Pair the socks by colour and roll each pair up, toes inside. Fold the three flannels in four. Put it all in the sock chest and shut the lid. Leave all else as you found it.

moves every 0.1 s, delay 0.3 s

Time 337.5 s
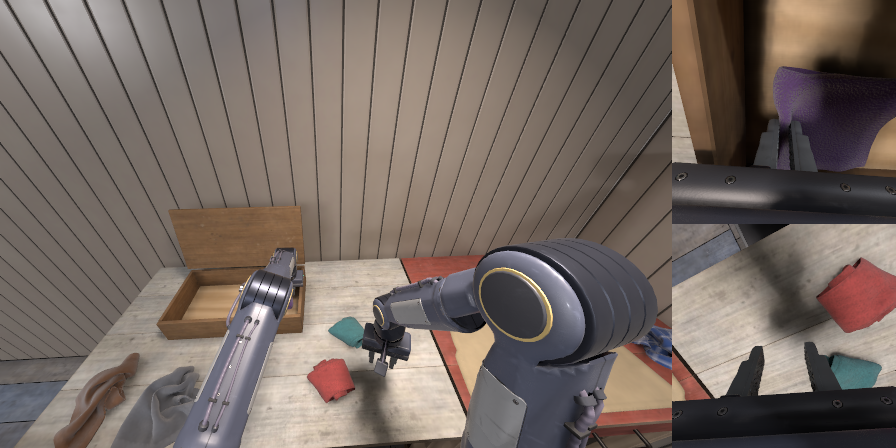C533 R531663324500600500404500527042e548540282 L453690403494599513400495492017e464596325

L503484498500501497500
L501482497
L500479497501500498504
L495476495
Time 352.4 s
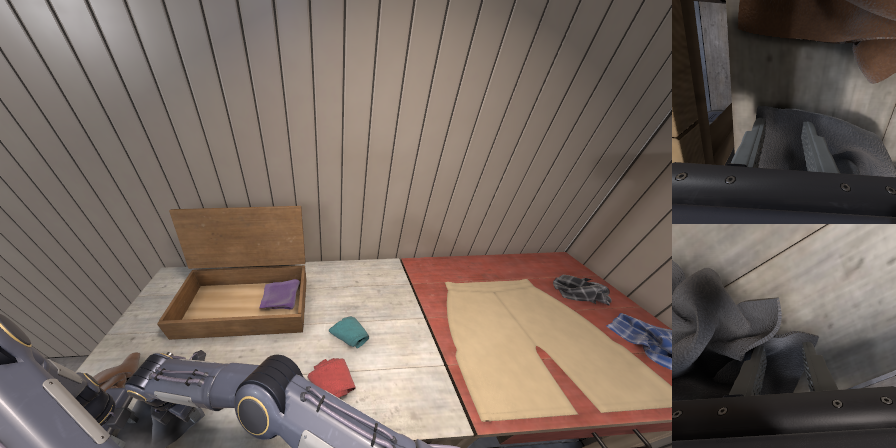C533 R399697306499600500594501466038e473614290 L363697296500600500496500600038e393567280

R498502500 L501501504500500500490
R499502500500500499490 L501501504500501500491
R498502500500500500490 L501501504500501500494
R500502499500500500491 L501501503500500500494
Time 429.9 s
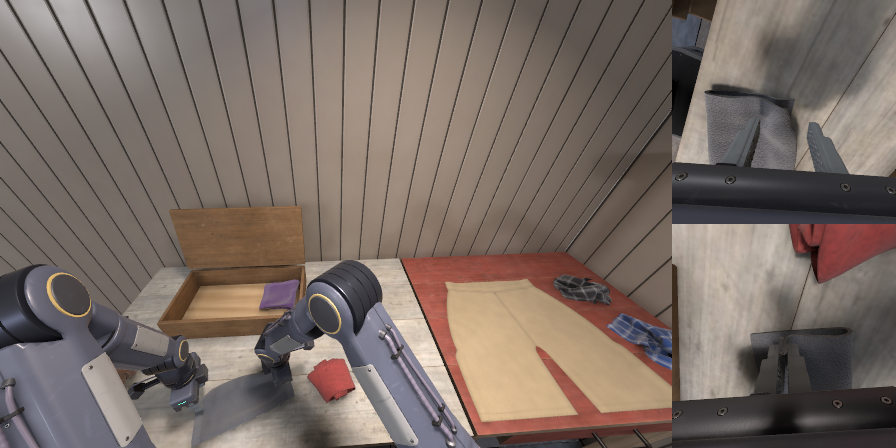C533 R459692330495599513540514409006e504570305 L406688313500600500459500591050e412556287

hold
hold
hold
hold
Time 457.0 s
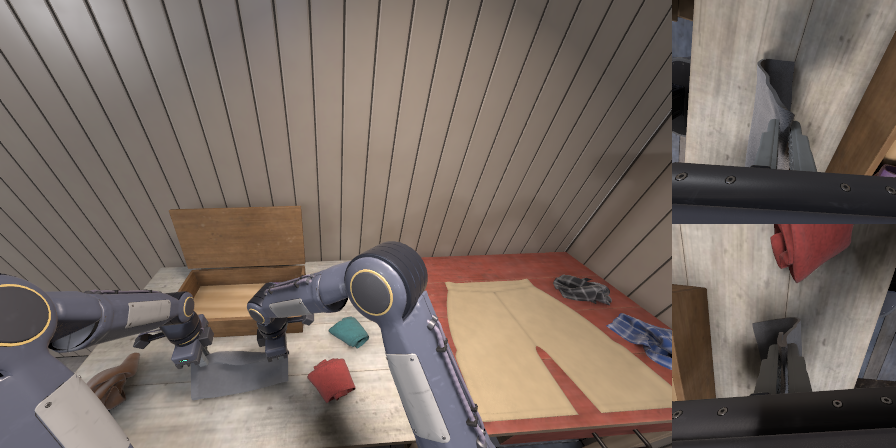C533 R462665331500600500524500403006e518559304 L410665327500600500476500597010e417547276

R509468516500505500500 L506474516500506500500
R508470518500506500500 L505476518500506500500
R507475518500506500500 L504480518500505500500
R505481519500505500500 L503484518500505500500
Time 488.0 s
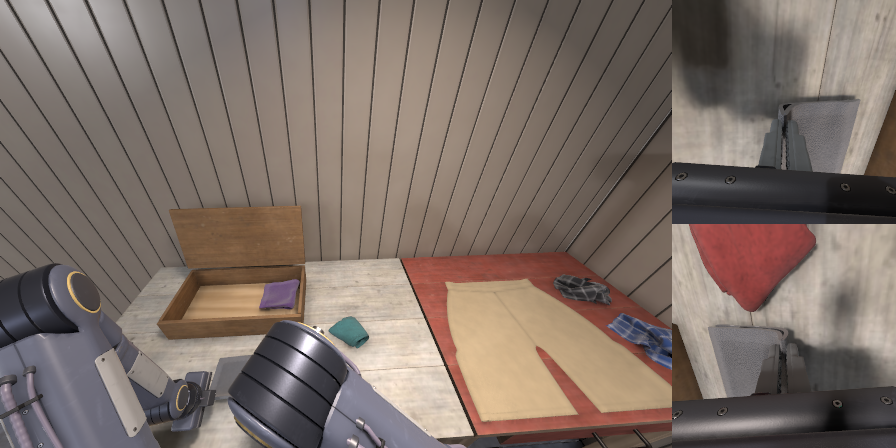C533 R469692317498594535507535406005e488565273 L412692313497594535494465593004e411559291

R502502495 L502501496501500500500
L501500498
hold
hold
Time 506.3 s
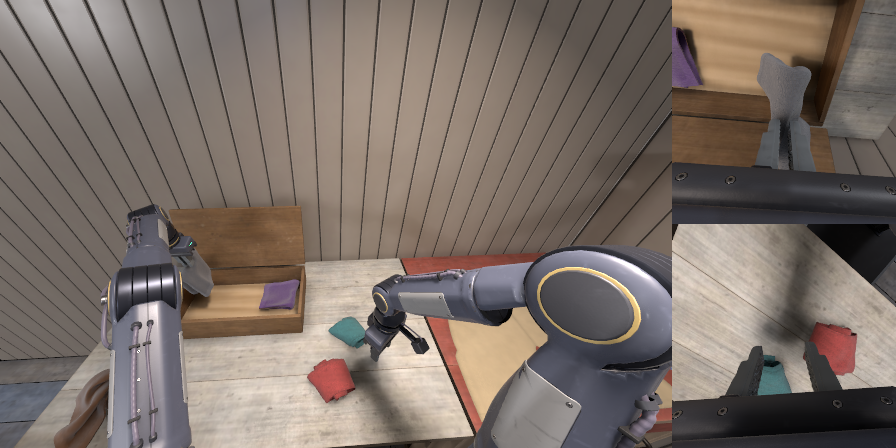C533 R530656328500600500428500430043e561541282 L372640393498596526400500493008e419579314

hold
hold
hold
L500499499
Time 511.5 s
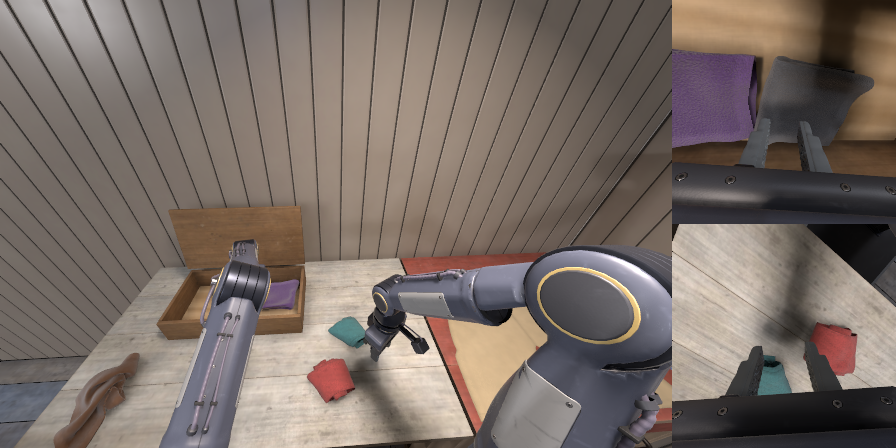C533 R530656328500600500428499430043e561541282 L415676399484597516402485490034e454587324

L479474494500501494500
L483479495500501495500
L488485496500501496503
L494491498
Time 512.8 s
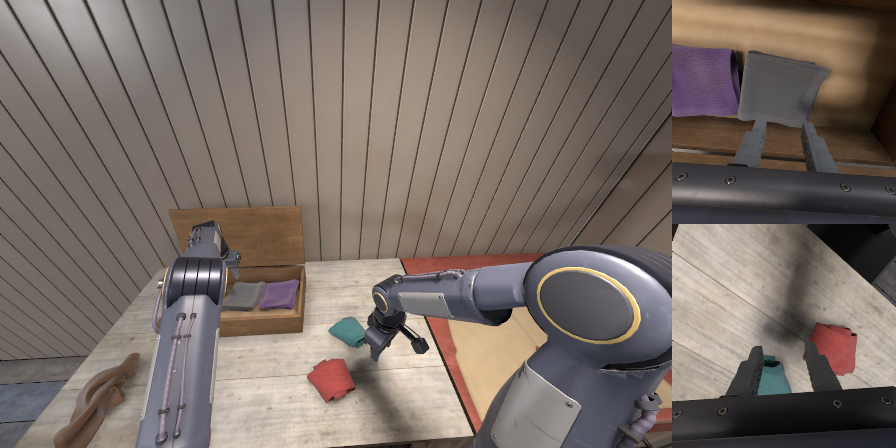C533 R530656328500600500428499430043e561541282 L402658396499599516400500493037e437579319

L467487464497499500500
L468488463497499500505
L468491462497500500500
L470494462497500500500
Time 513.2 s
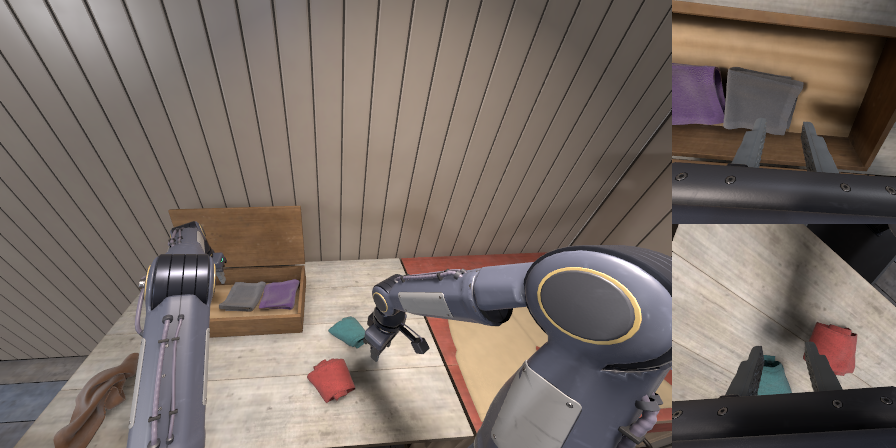C533 R530656328500600500428499430043e561541282 L392654386499599514400500493037e435574315

L469496461497500500500
L469498460497500500500
L469500459e487493489
L469500458498500500500
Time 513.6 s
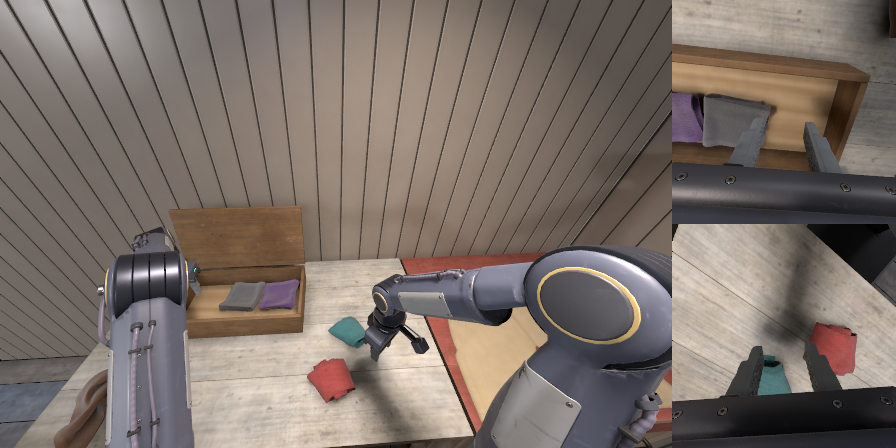C533 R530656328500600500428499430043e561541282 L379651370499600509400500492042e429567309

L469501458497500500500
L469501457497500500500
L471502456497500500500
L472502455
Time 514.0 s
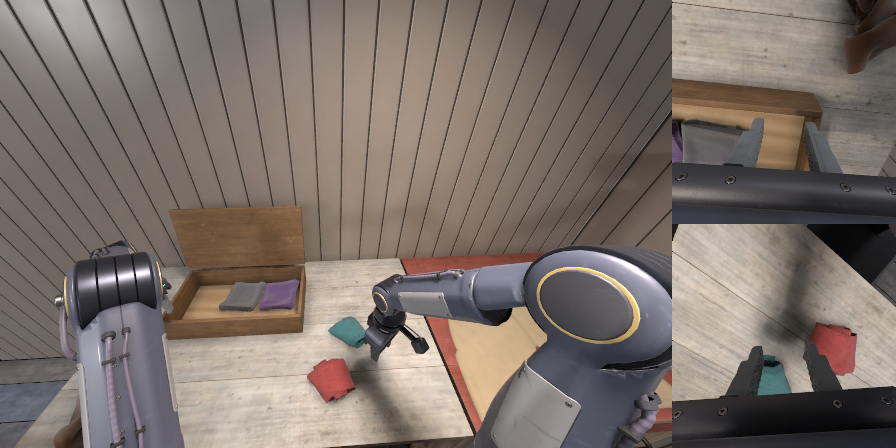C533 R530656328500600500428499430043e561541282 L365651353500600506400500492042e423563303

L474503457498500500500
L476503457497500500500
L480504457e489499491
L482506457
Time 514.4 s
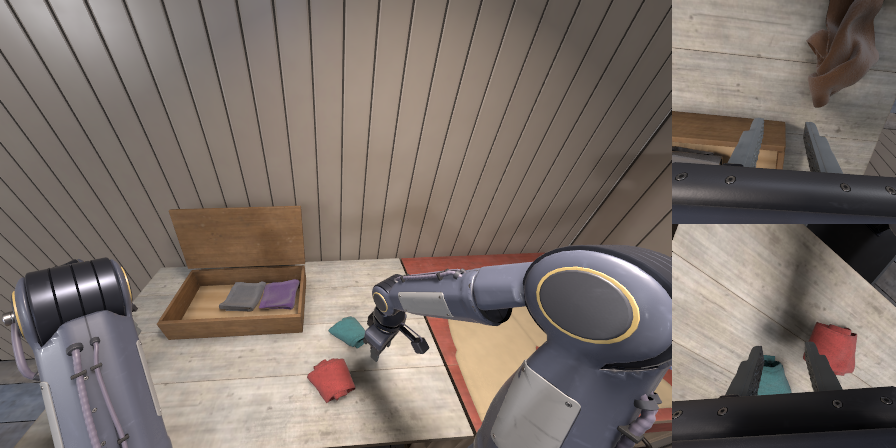C533 R530656328500600500428499430043e561541282 L353652335500600503400500492042e416561297

L483508457
L484510458
L488510461
L491510467
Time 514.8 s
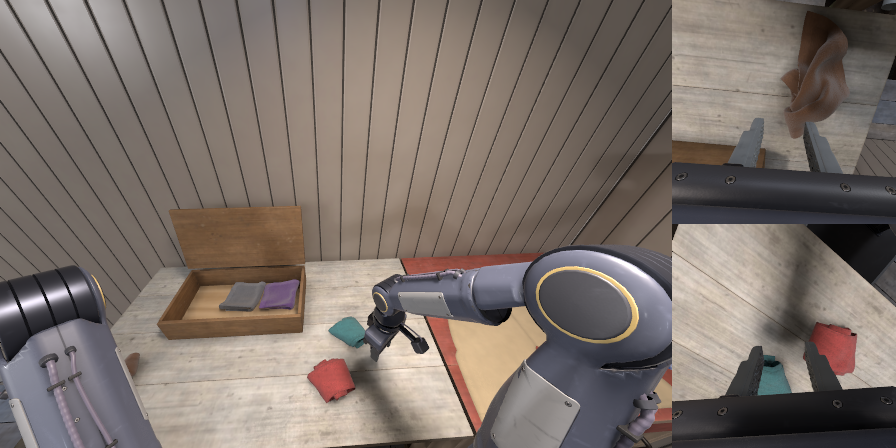C533 R530656328500600500428499430043e561541282 L344655317500600500400500492042e410561293

L494507475
L496505482
L499502490
hold
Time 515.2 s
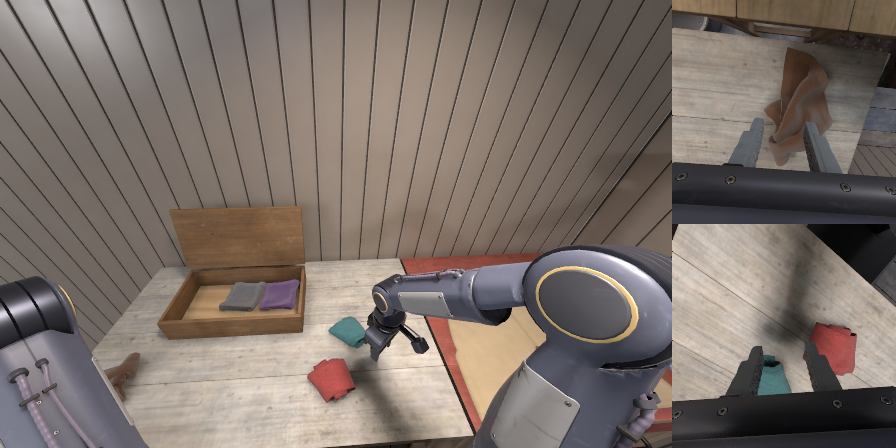C533 R530656328500600500428500430043e561541282 L339660302500600500400500492042e405560287

hold
hold
hold
hold
hold
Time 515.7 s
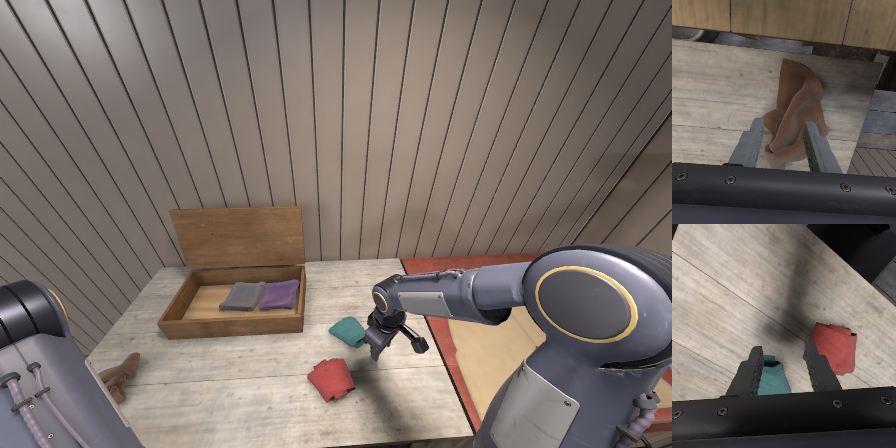C533 R530656328500600500428500430043e561541282 L338661299500600500400500492042e403560286

hold
L501507497
L500516493500500500497
L499527489
L497534487e487518508
L497536487
L498535487
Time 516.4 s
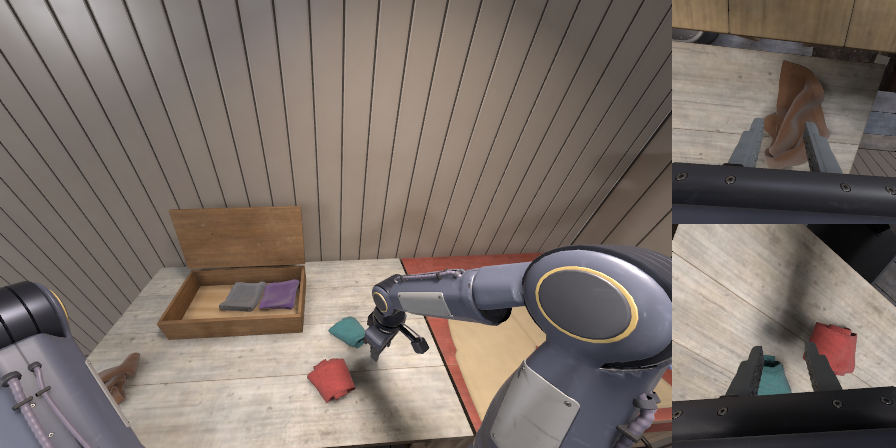C533 R530656328500600500428500430043e561541282 L338664297500600500400500492042e402562286

L498531489500500501497
L498527491500500501495
L499524493
L500521495
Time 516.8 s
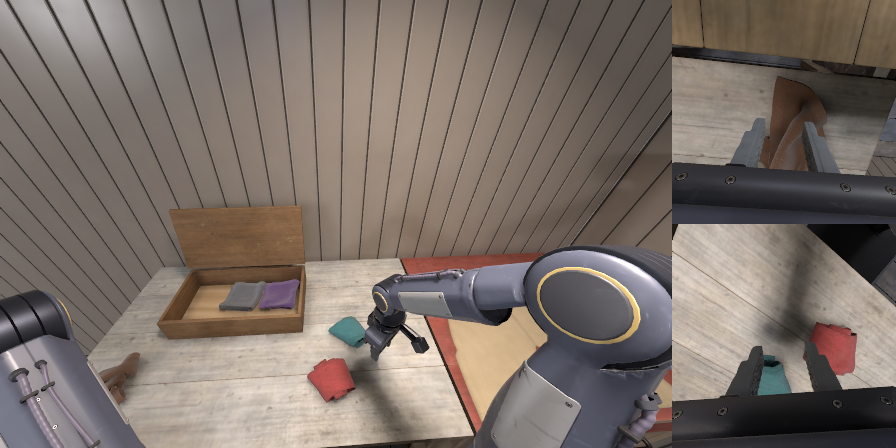C533 R530656328500600500428500430043e561541282 L337679292500600500400500492039e396569289

L500518497
L501515498
L501511498
L502508499
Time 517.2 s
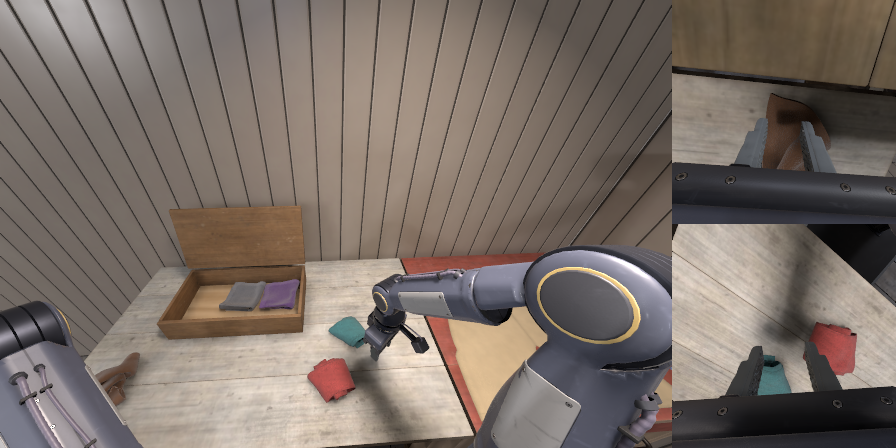C533 R530656328500600500428500430043e561541282 L336690290500600500400500492034e391576289

L501505499
hold
L501500499
L501500499
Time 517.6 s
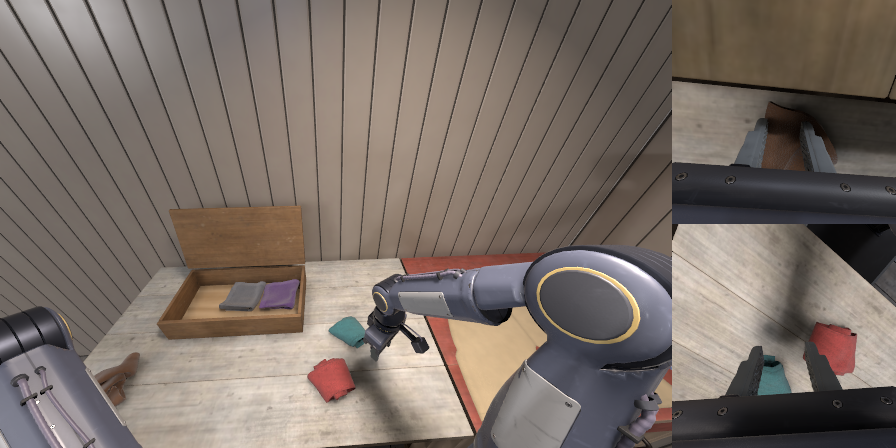C533 R530656328500600500428500430043e561541282 L336696289500600500400500492034e389579290

hold
hold
hold
hold
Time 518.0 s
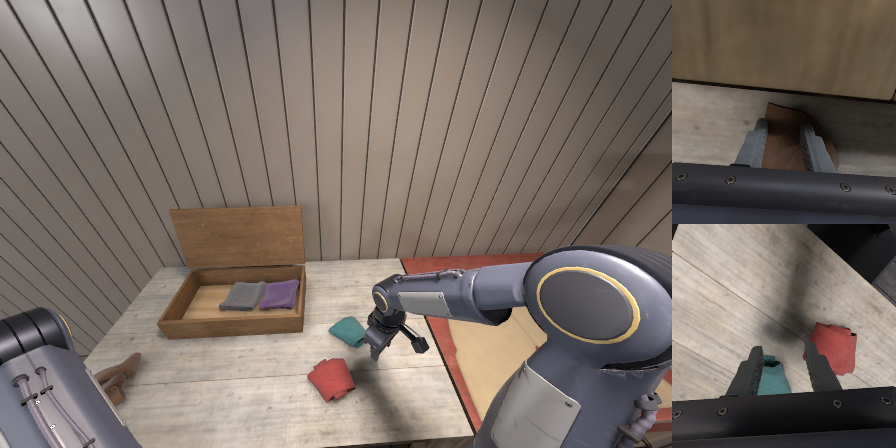C533 R530656328500600500428500430043e561541282 L336697289500600500400500492034e389580290

hold
hold
L501500499
L501501499
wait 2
L501501499
hold
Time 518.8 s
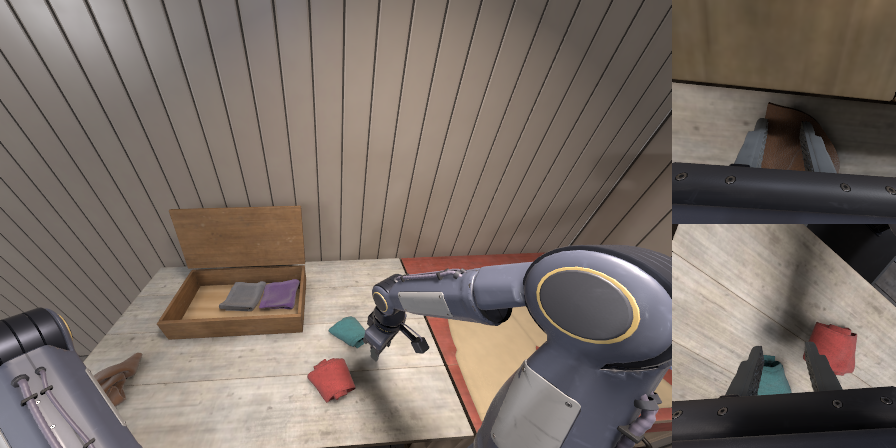C533 R530656328500600500428500430043e561541282 L336697289499600500400499492034e388580290

hold
L501501499500500500493
hold
hold
L501501499500500499504
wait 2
L501501499500500500493
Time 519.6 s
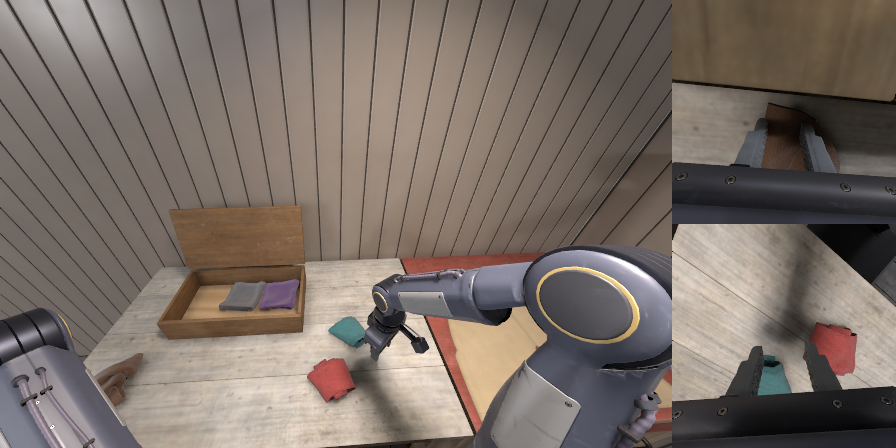C533 R530656328500600500428500430043e561541282 L336697289499600500400499492029e388580290

hold
hold
hold
L502502500500500500493
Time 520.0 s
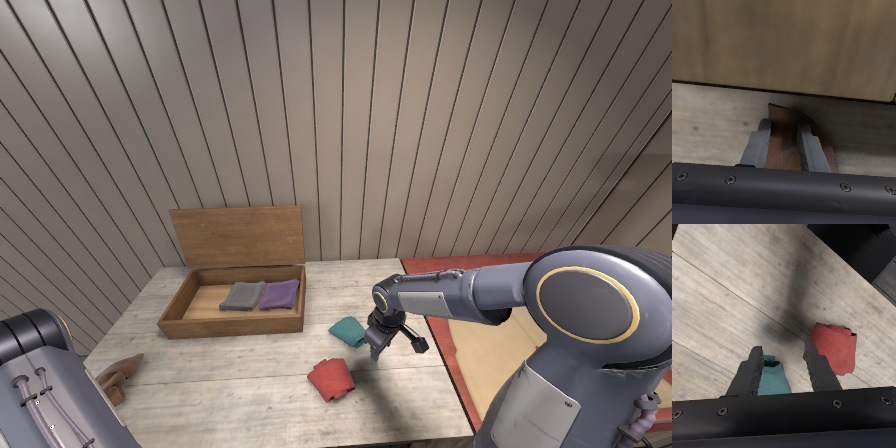C533 R530656328500600500428500430043e561541282 L336697289500600500400500492027e388580290

hold
L502501500
hold
L502501500500500499493
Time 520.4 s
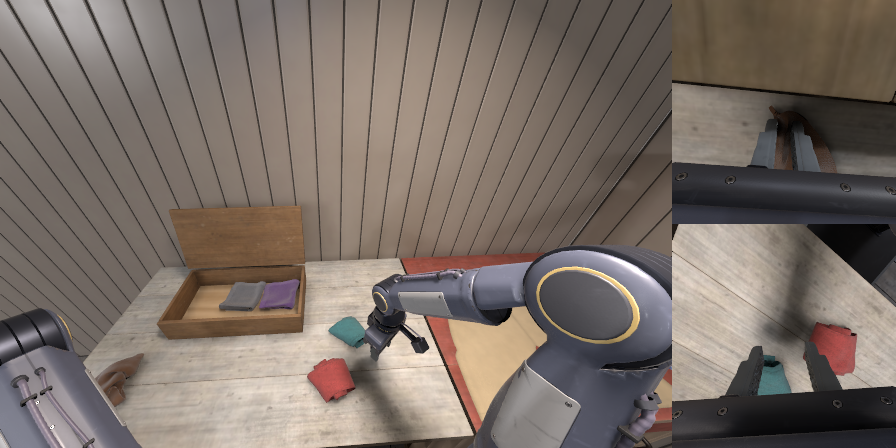C533 R530656328500600500428500430043e561541282 L336697289499600500400499492014e388580290

L502502500500500500493
L502502499500500500500
L502501499
hold
hold
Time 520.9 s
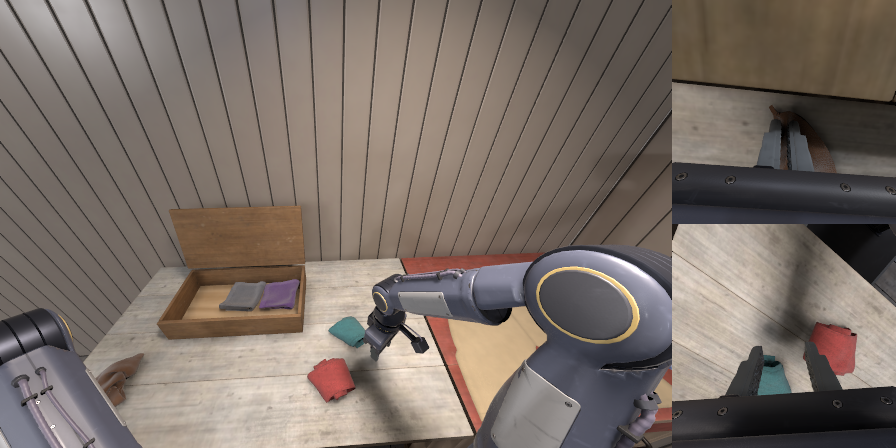C533 R530656328500600500428500430043e561541282 L336697289499600500400499492006e388580290

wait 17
L502502499
hold
hold
hold
L502501499
hold
hold
hold
L502502499
hold
hold
L502501499
hold
hold
hold
L502502499
hold
hold
L502501499
hold
hold
hold
L502502499
hold
hold
L502501499
hold
hold
hold
L502502499
hold
hold
L502499500
L502495500
L501489500
L500483500500501499500
L500478501
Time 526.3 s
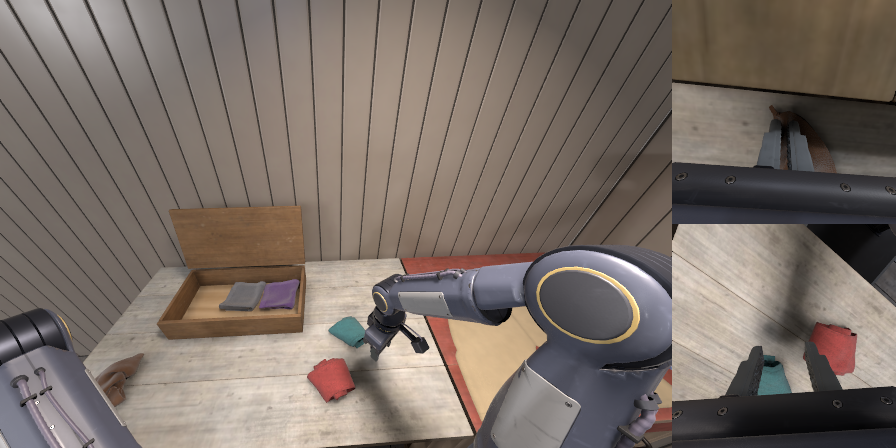C533 R530656328500600500428500430043e561541282 L336697289499600500400499492006e388580290

L501476503500502500500
L501473505500503500500
L502470507500504500500
L501467509500504500500
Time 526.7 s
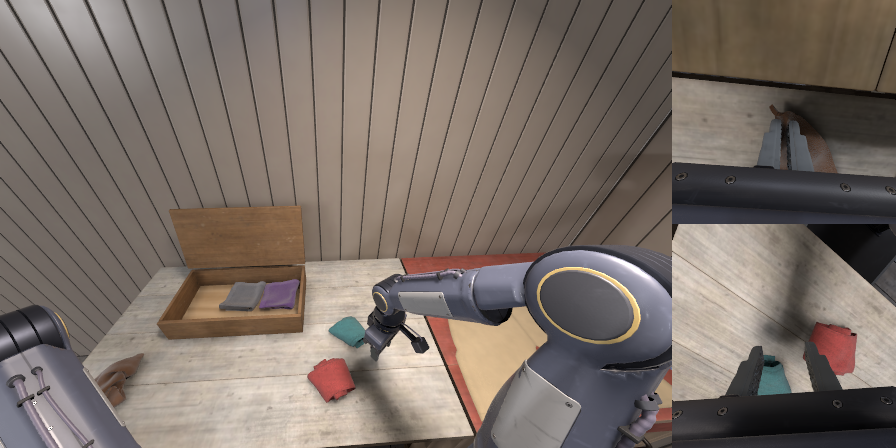C533 R530656328500600500428500430043e561541282 L336691290501600500400501493006e390576289

L502465511500504500500
L502464512500504500500
L502464512500504500500e513485498
L502464512500504500500e513486498
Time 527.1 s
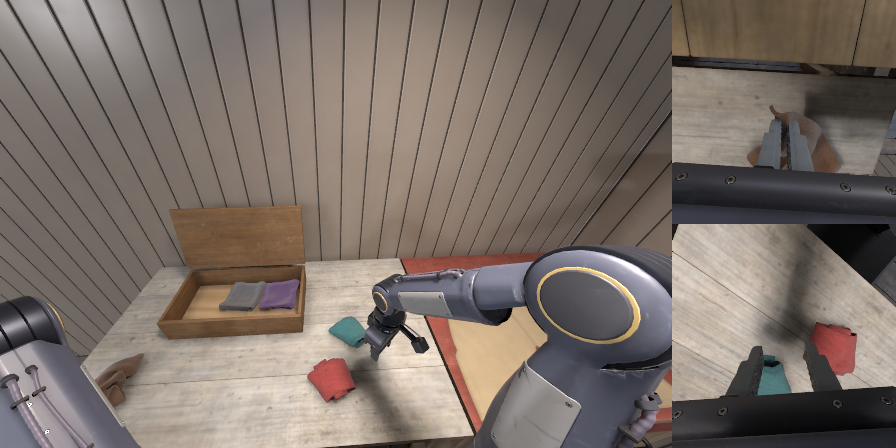C533 R530656328500600500428500430043e561541282 L336679293500600500400500498006e395569287

L503465511500505500500e512487496
L504465510500507500500e512487494
L505463509501509500500e512486492
L508462510501511500500
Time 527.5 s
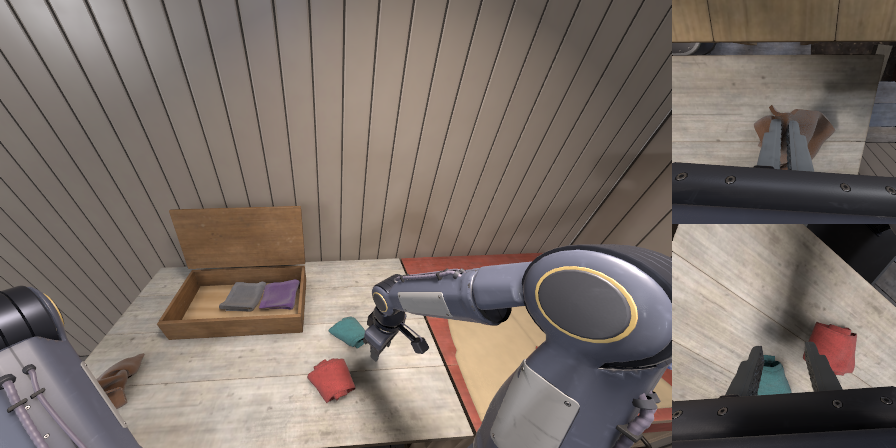C533 R530656328500600500428500430043e561541282 L336664298500600500400500504006e401563286

L510461510500512500500
L511460511500512500500
L513461510500512500500
L515461510500512500500
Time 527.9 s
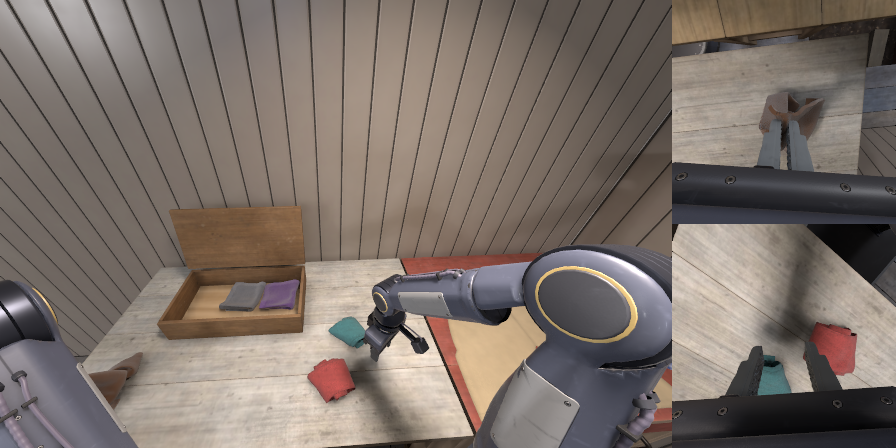C533 R530656328500600500428500430043e561541282 L338649303500600500401500517006e406556282

L517462510500512500500
L518466510500512499500
L518469510500512499500
L519472510500513500500
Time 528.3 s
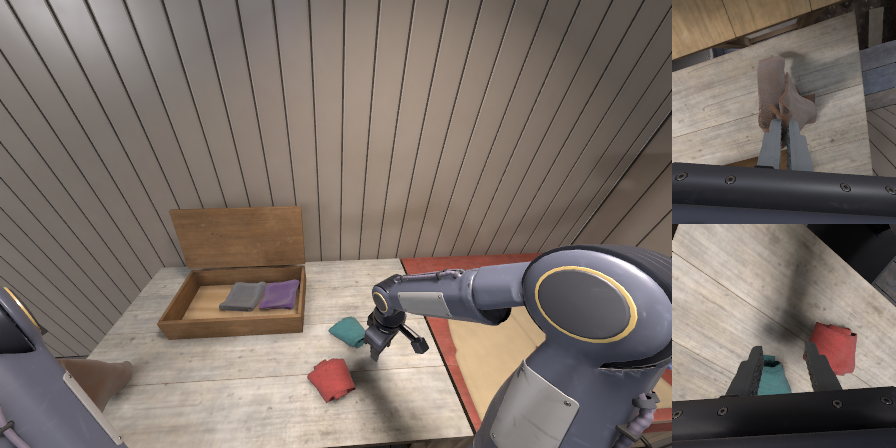C533 R530656328500600500428500430043e561541282 L343633308500600500406500534006e412550276

L521474509500514500500
L525476509500516500500
L529476510500517500500
L533477510500518500500
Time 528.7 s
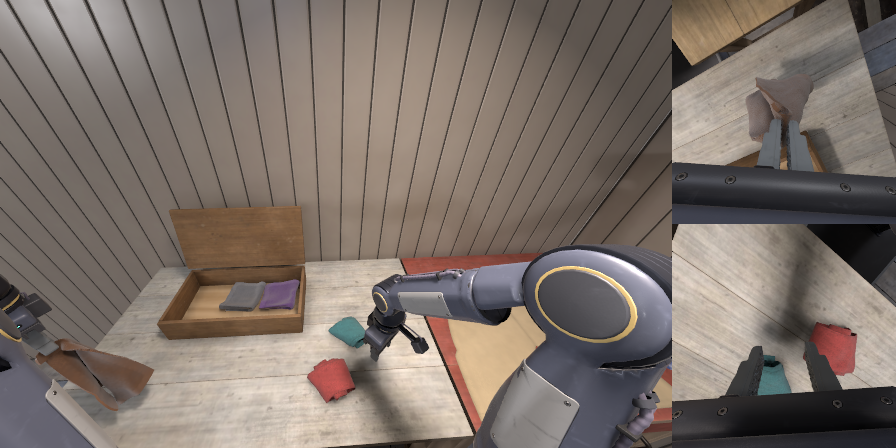C533 R530656328500600500428500430043e561541282 L351619312500600500414500550006e416546271

L536479509500517500500
L538480510500517499500
L539481510500517499500
L540484509500518500500
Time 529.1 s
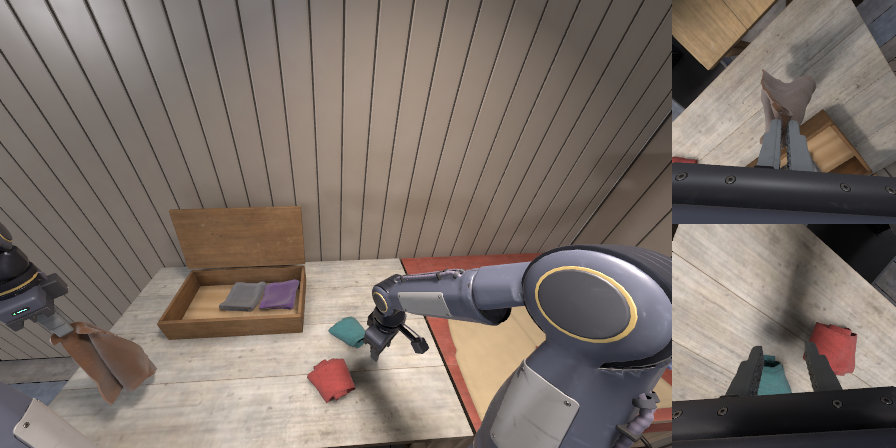C533 R530656328500600500428500430043e561541282 L362610317500600500428500570006e419543264

L539487508501518500500
L538490508500517499500
L535494507500516499500
L534497507500515500500
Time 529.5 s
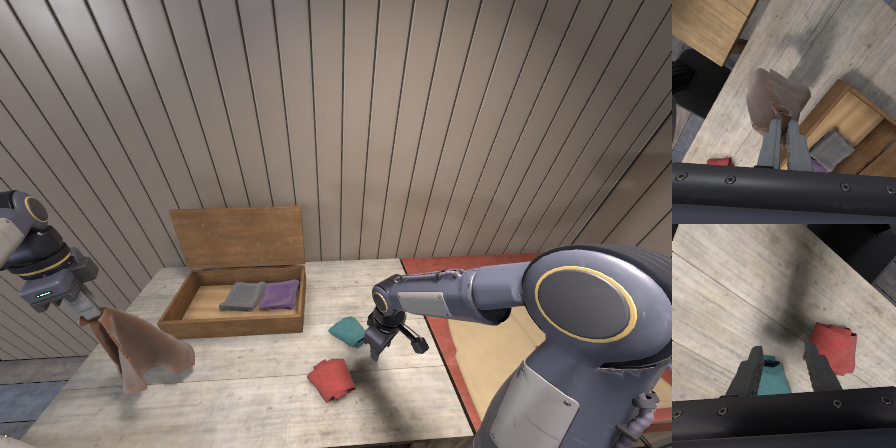C533 R530656328500600500428500430043e561541282 L378602321500600500448500586006e421541256

L531498506500512500500
L531499505500511500500
L529500505500511500500
L526499504500510499500
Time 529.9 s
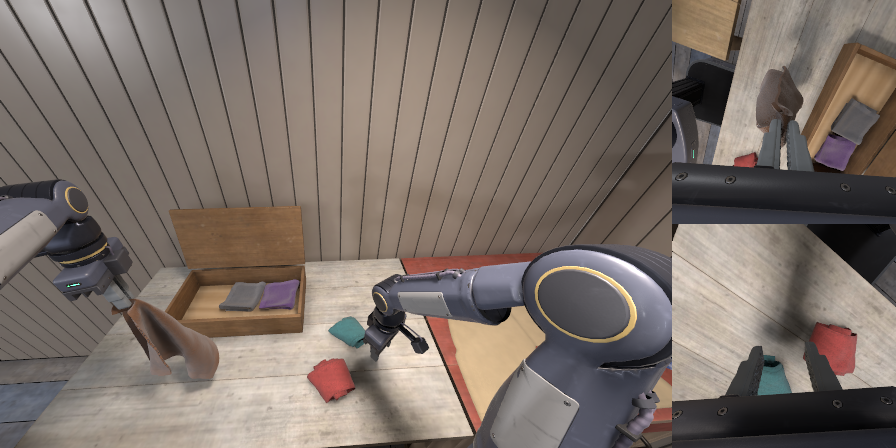C533 R530656328500600500428500430043e561541282 L393599325500600500470500595006e421540252

L522499503500508499500
L518499501500506500500
L513499501501505500500
L506499500
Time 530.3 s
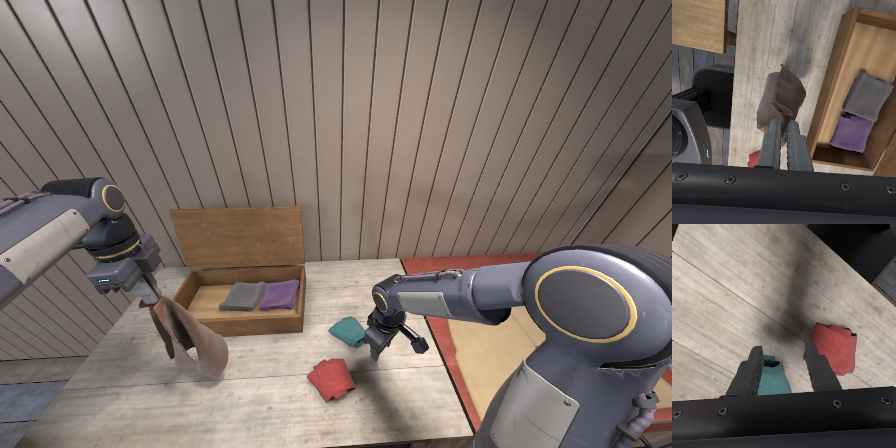C533 R530656328500600500428500430043e561541283 L405599327500600500485500599006e422540251

hold
hold
hold
hold
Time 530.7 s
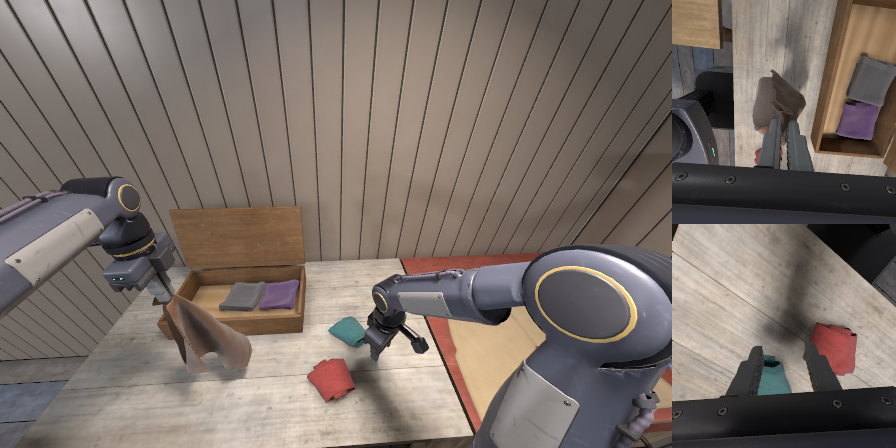C533 R530656328500600500428499430043e561541283 L410599328500600500493500600006e422540250

hold
hold
hold
hold
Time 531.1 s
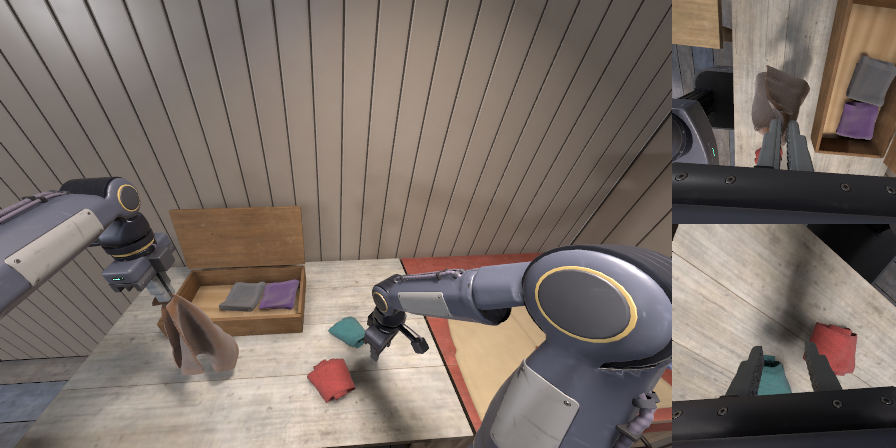C533 R530656328500600500428499430043e561541282 L410599328501600500492500600006e422540250

hold
hold
hold
hold
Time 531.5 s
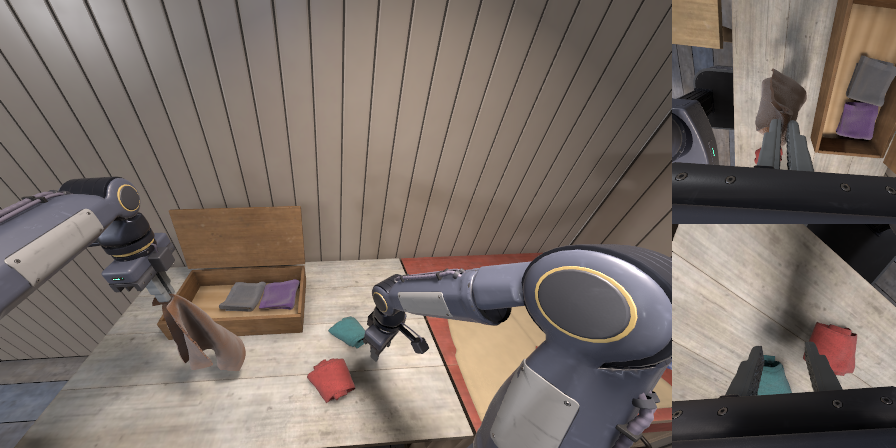C533 R530656328500600500428500430043e561541283 L410599328501600500492500600006e422540250

hold
hold
hold
hold
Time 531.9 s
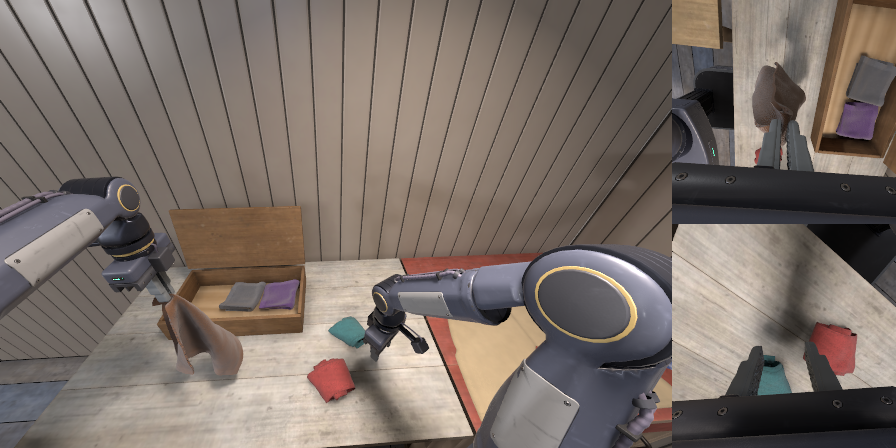C533 R530656328500600500428500430043e561541283 L410599328501600500492500600006e422540250

hold
hold
hold
hold
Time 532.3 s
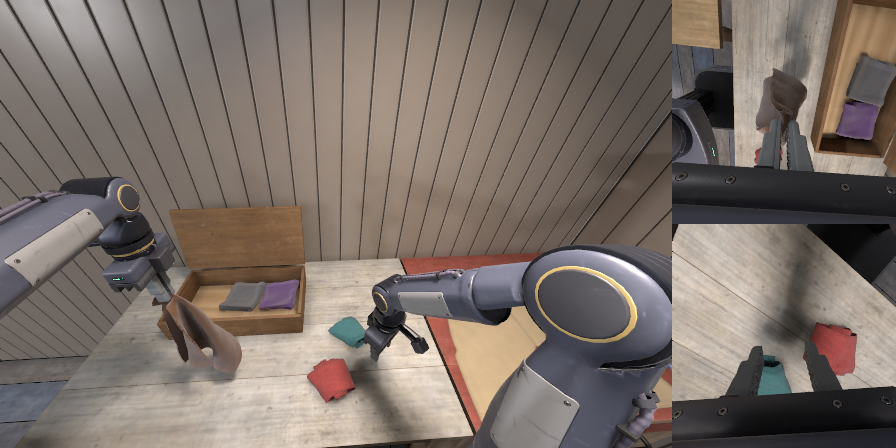C533 R530656328500600500428500430043e561541283 L410599328501600500492500600006e422540250

hold
hold
hold
hold
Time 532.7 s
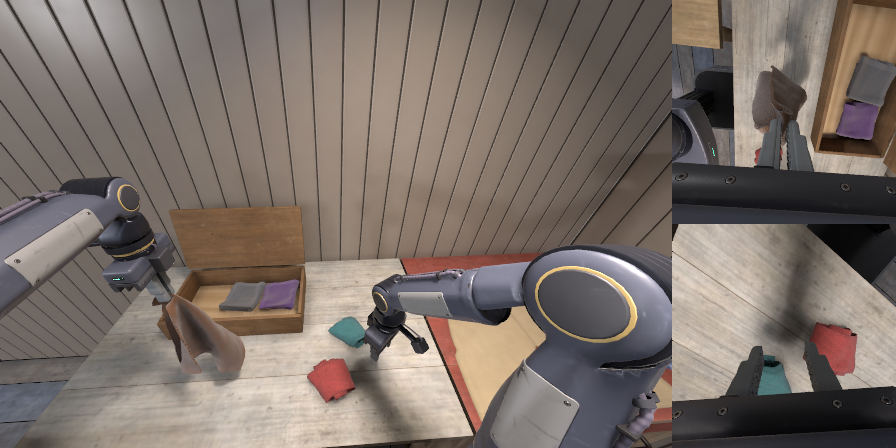C533 R530656328500600500428500430043e561541283 L410599328501600500492500600006e422540250

hold
hold
hold
hold
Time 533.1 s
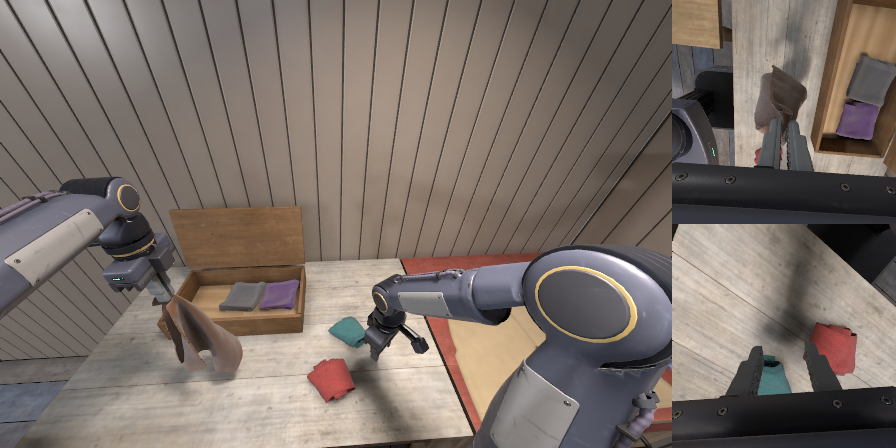C533 R530656328500600500428500430043e561541283 L410599328501600500492500600006e422540250

hold
hold
hold
hold
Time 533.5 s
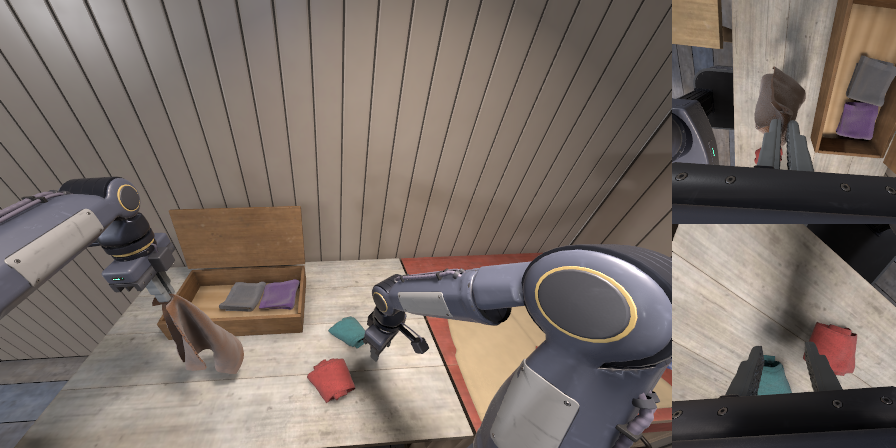C533 R530656328500600500428500430043e561541283 L410599328501600500492500600006e422540250

hold
hold
hold
hold
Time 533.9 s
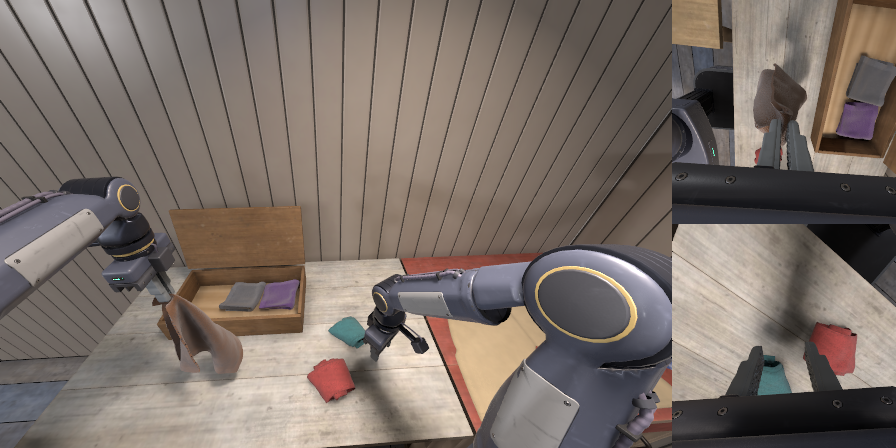C533 R530656328500600500428500430043e561541283 L410599328501600500492500600006e422540250

hold
hold
hold
hold
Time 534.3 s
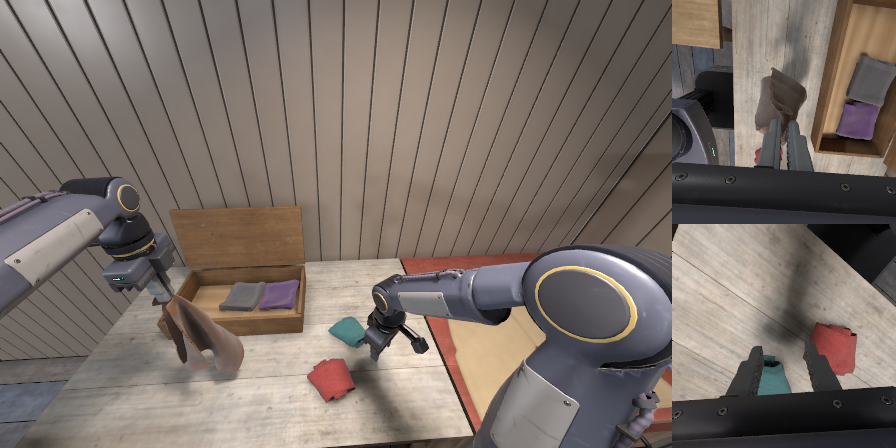C533 R530656328500600500428500430043e561541283 L410599328501600500492500600006e422540250

hold
hold
hold
hold
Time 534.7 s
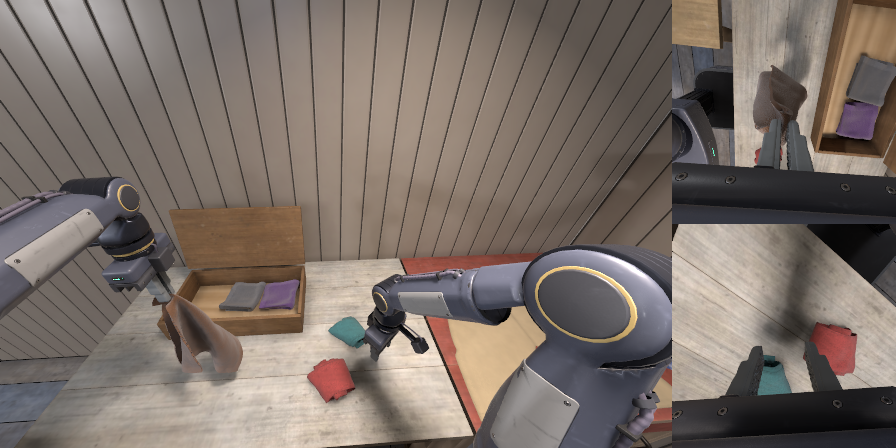C533 R530656328500600500428500430043e561541283 L410599328501600500492500600006e422540250

hold
hold
hold
hold
